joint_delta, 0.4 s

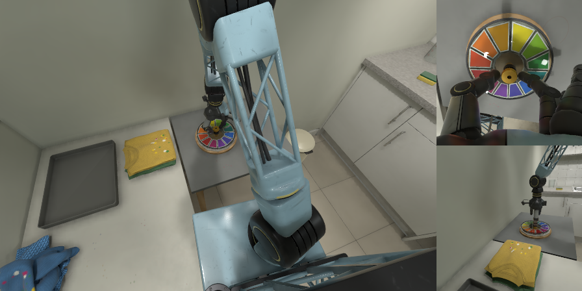R joints -21 32 -18 120 19 31 59, 614 53 78, 1 0 -100, 34 -94 0, 37, tips 0 -31 176, 30 124 157, 0 29 178, -30 125 157. Torso joints 505. Camera 10 187 825, 55 -13 -83, -23 -97 0

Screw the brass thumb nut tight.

R561491573500426491282501t500500500i500500500m500500500r500500500
